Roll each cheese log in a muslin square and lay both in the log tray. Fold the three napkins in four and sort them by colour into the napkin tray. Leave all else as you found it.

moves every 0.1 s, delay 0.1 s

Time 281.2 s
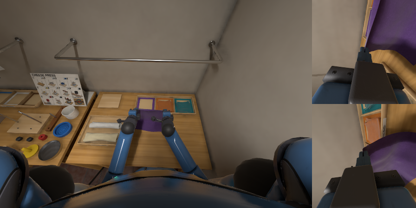C553 R515669359500550587499587450002e554655240 L460669362503549587498587451002e441655234

R501518511498501500500 L499517511498500500500
R501514509498501500500 L499514509
R501510506 L499510505499500501500
R500506503 L499505503
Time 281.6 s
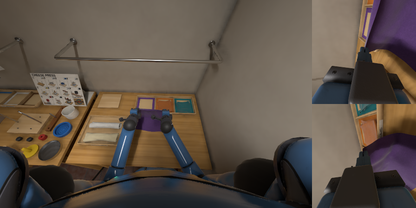C553 R515678365502553585498585447002e551655245 L460678368503552585498585448002e443655240

L499502501
R501500500 L499501500500499500500
L499500499
hold
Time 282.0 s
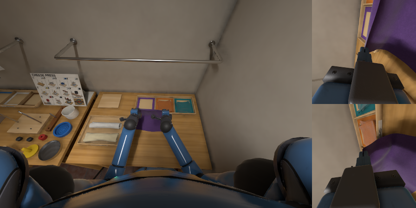C553 R515679366502553585498585447002e551655245 L460679368503553585498585447002e443655240

hold
hold
R500501497499500500500 L499501498499500500500
R500503495 L499503495498500500500
R500506491498500500500 L499506492498500500500
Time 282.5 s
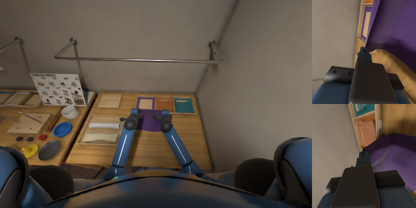C553 R515679365502554584498584446002e551655245 L460679367503554584498584446002e443655240

R500509487496500500500 L499509489497500501500
R500511484495501500500 L499512485495500501500
R501514481495501500500 L499514483495501500500
R501515480495501500500 L499515482495501500500
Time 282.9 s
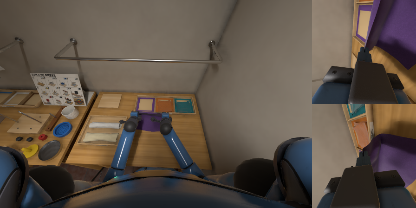C553 R515684358503559581497581441002e553655242 L460684362503559581497581441002e442655236

R500515481495501500500 L498514482495501500500
R500515481495501500500 L498515482495501501500
R500516481494501500500 L498515483495501501500
R500516481495501500500 L499516483495501501500
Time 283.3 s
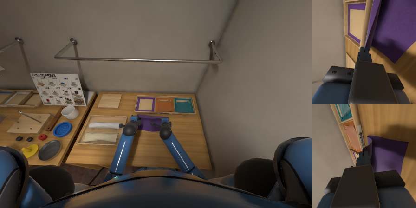C553 R515691351504565576496576435002e555655239 L460691355504565576496576435002e441654231

R501516481496501500500 L499516483495501500500
R501516481496501500500 L499516484496501500500
R500515481497501500500 L499516484
R500515481497501500500 L499516483498500501500
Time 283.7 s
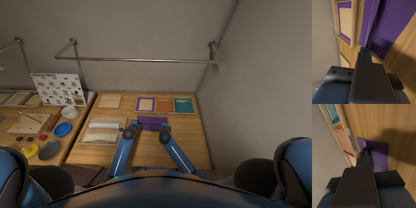C553 R514697344505569573495573432002e557654236 L460697349505569572495573432002e440654228

R501515482 L499515484498500501500
R501514485 L499513486498501500500
R501512487499500500500 L499511488
R501508491 L499508492
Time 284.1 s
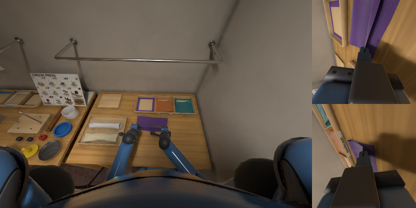C553 R514704337505570571494571430002e561654233 L459704342506571570494571430002e439653223

R501505494499501500500 L499505495
L499502497
hold
hold
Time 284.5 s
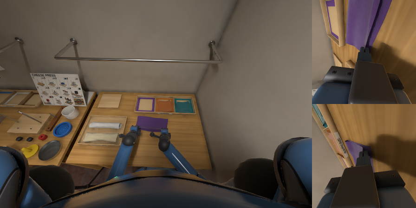C553 R514705335506571570494571430002e561654233 L459705341506571570494571430002e438653222

R501499498501494500500 L499498498501500501500
R501497497502488500500 L499497497502499500500
R502497497502486500500 L500498496502499500500
R502498497502488500514 L500498497502500500514
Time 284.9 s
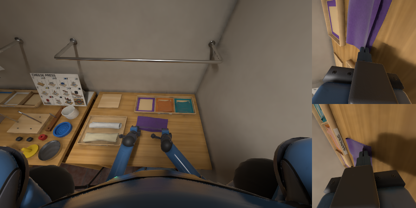C553 R514704335496569572503572431002e563653228 L459704340506569572494572431002e438652220

R501499498502492500507 L499499498502500500507
hold
hold
hold
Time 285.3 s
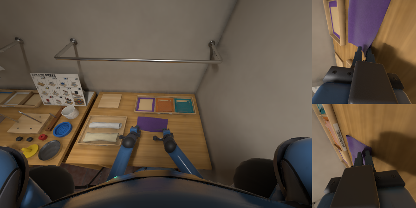C553 R515704334491568573508573432008e564652226 L459704339506568573494573432016e438652219

hold
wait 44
R500499500500500500508 L500499500500500500508
R500498502 L500497502
R500496503 L500495504
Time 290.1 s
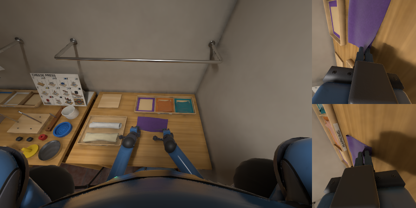C553 R514704334491568573508573432008e564652226 L459704339506568573494573432008e438652219

R500495501 L500494502
R500495496 L499495497
R501492491 L499493491
R502489488499499500500 L499489488500499500503
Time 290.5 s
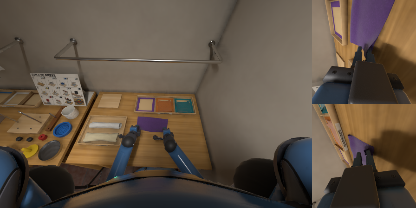C553 R515702334491568573508573432016e565652225 L459702339506568573494573432016e437652218

R500491492497495498500 L500489490499495496500
R497493499495490495505 L501491495498491491503
R495495506494487493500 L503494498498489489500
R494496510493486493508 L505495499498488489503
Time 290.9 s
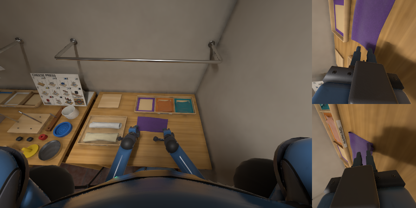C553 R514698332487572568519569430016e563652225 L459697336505569572507572431022e436651217

R492496513493486493500 L506495499498488488500
R490496515493486493511 L507495498497488488503
R489497516493486493500 L509496498497487488500
R488497518493486493503 L510496499498487488503
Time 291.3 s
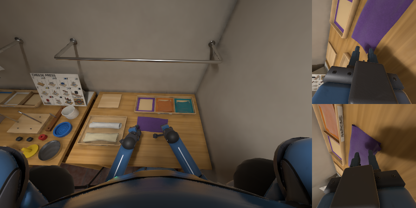C553 R510696338482581556541558430027e556654235 L462695335504571570532566432028e435651218

R487497520493486493500 L511496500498488488500
R487498520493486493503 L512496500497488488503
R488498520493486493500 L513497500497488488500
R488498520493486493503 L513498500498488488500
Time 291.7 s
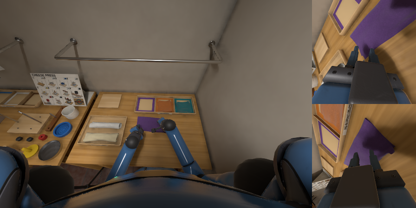C553 R505696346480588543561546435033e548655250 L467694335504573568556555438034e434652221

R487498518493486493500 L513498500498488488500
R488499516493486493503 L513498499498488488505
R489499513493486493500 L512499499497488488500
R490500511493486493503 L513500500497488488503
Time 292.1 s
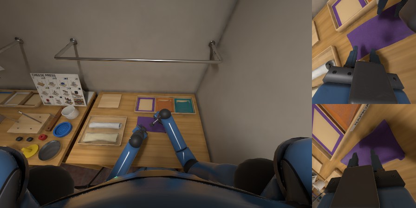C553 R499695354482594529578532446039e541652266 L473693334504574567576541449039e434653225

R491502509493486493500 L513502502498487488500
R491504508493486493503 L513504503498487489503
R492507507493486493500 L513507504497488489500
R492509506493486493500 L515510505497488488503
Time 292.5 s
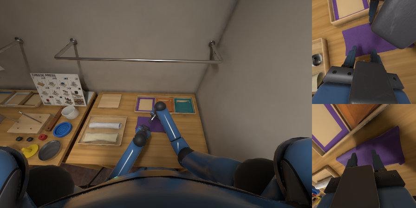C553 R495696357487598517590519460045e537649275 L478694335504576565589527463045e435654228

R492511506493487493500 L515512507498488488500
R493512506494487494504 L515512508498489489500
R494511505495489495500 L513511506498491490500
R496508503496491496500 L511508505498493492500
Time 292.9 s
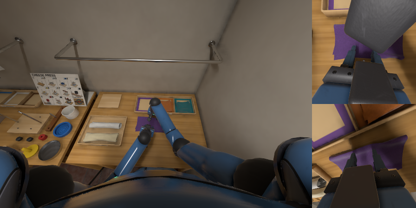C553 R492701360495600505597506478049e531643285 L484699338506577563597509479048e438654234

R497505501497494497500 L508505503499495495500
R498503500498496498500 L505503502500497497505
R499501500 L502502500
hold
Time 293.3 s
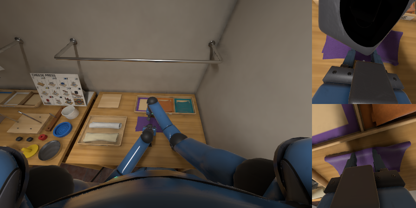C553 R490704361500600499599500489049e528640290 L488702340508577563599500488048e439655236

hold
L500499500500500500505
hold
L500500500
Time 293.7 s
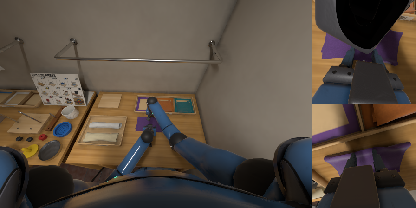C553 R490704361499600499599500489049e528640290 L488702340508577563599500488053e439655236

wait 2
L500500500500500500503
R500501500
R501506500 L500505498
R501510501 L500511497500500500494
R500510501 L500511498
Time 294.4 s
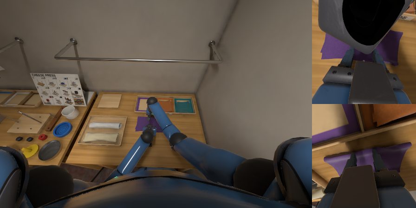C553 R491706361500600499599500489049e527639291 L488704339508578563599500488056e439655236

R500507500500500500494 L500507499500500500487
R499504499 L499504500
R499502499500500500490 L498502500500500500490
R497502500500500500490 L496502500
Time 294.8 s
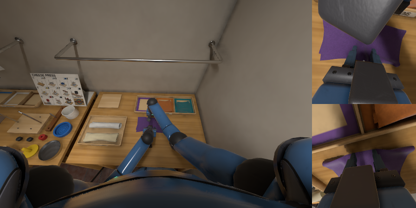C553 R490708362500600499599500489049e527639291 L488706339508577563599500488043e439655236

R496502501500500500490 L495502500499500500492
R496502501 L495502500
R496502500500500500490 L495502500499500500493
R495502500 L495502500
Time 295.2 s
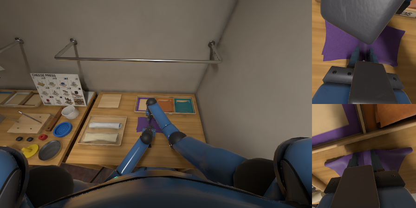C553 R489708362500600499599500488037e526638292 L486706339508577563599500487023e438655236

R496502500500500500490 L495502501500500501493
R496502500500500501490 L495503501
R496502500500500501490 L496503500499499500494
R496502500500500500490 L495503500499499500500
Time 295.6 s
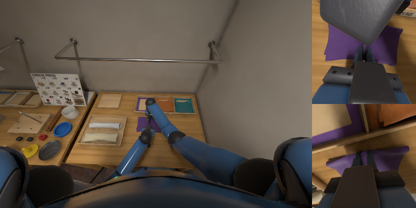C553 R487708362499600500599501488014e525638293 L485706340508577563599500487009e438655235

R495502500500500500494 L495503501499500500495
R495503500500500500494 L495503501
R496504500 L495503501
R496504500 L495502501
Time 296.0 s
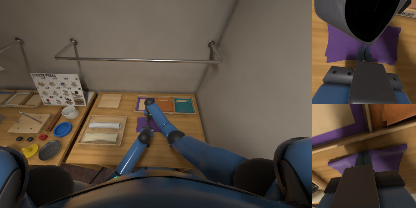C553 R486708363500600500599500488006e524637293 L484706340508577563599499487006e438655235

R496504500 L495502501
hold
L498502500500500501500
hold
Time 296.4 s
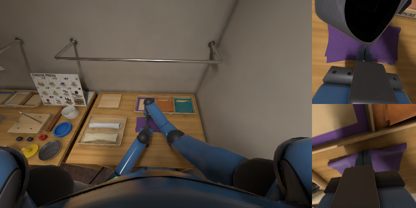C553 R485708363500600500599500488006e524637294 L482706340508578563599500488006e438655234

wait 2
R499503500 L499501500
R499502500 L499500500
R499501500 L499499501
R500500499500500500490 L499497501
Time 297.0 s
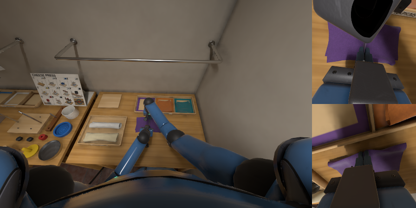C553 R485708363500600500599500488005e524637293 L482706340508578563599500487006e438655234

R500496499 L500494501
R500490500 L500490500
R500485500 L500484500
R500482499 L500481499
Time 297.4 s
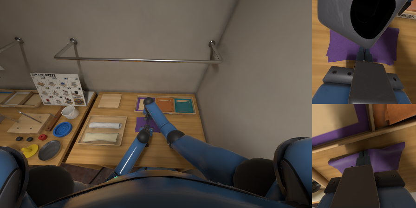C553 R485706362500600500599500488002e524637292 L482704340508578563599500487006e438655233

R500480500 L500480500
R500481500 L500481500
R500484500 L500484500
R500488500 L501488500
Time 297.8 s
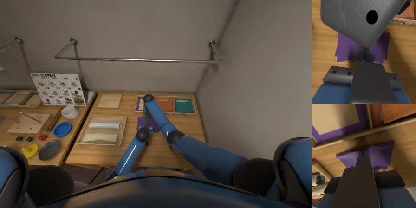C553 R485697362500600500599500488002e524637292 L482694340508578563599500487006e438655234

L501493500
R500498500
hold
hold
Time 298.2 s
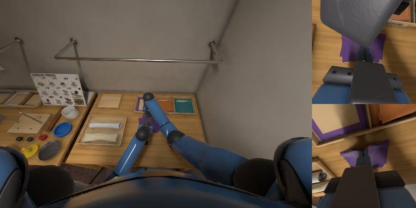C553 R485694362500600500599500488002e524637292 L482692340508578563599500488006e438655234

hold
hold
L500500500
hold
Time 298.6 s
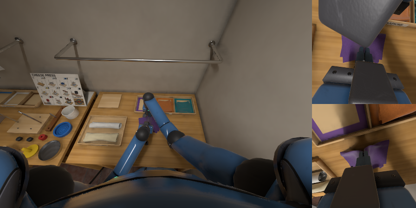C553 R485694362500600500599500488002e524637292 L482692340508578563599500487006e438655234

R501497500500501501500 L499497500500501500500
R501493500500503502500 L498493501500503501500
R502487500500506502500 L497488501500506502500
R503482501500508503500 L497482502501508503500
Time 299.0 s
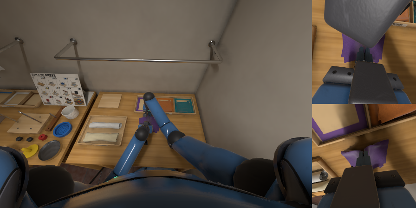C553 R485692362498600500599502485002e525638292 L482690340509578562599501484006e438655234

R504477502501511505500 L495476503501511505500
R504474502501514505500 L494473505501514506500
R504474501501515505500 L494474505502515506500
R504477502502516506500 L494477506503516506500
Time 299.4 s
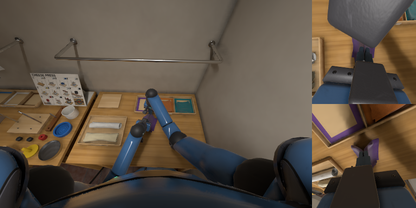C553 R487682363492600502594509467002e528639291 L479679342515578561594509466006e440655235

R504483502503516506500 L493483507503516506500
R504488502503516506500 L493488508503516506500
R503491503503516506500 L493491508504516506500
R503492503504516506500 L493492509504516506500
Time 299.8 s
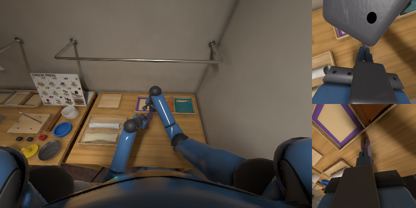C553 R489675364484598510582519446002e531642288 L476673345523576560582519445006e442655237

R502492503505516505500 L493492510504516506500
R502493502505516505500 L493493510505516505500
R501493502505516505500 L493493511506516505500
R501494502505516505500 L493494511506516505500
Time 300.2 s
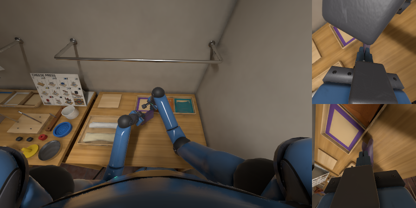C553 R490671365480596521565529430002e533644284 L473669349532574559564529429006e443655241

R501494503506516504500 L493494512505515505500
R501495503506516504500 L493495513506515504500
R499495504507516504500 L493496514506516504500
R499496504507516503500 L493496514506516503500
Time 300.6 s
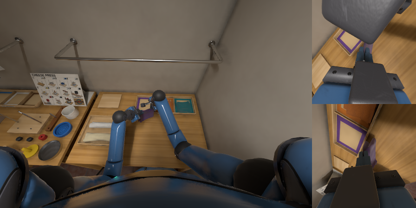C553 R490669367480592534544540419002e534647279 L470667355541571557544540419006e443655248

R499496503507516503500 L494496514507516503500
R498497503507516502500 L493497514507516503500
R497498504507515502500 L493497515507515502500
R497498505507514502500 L494498515507514502500
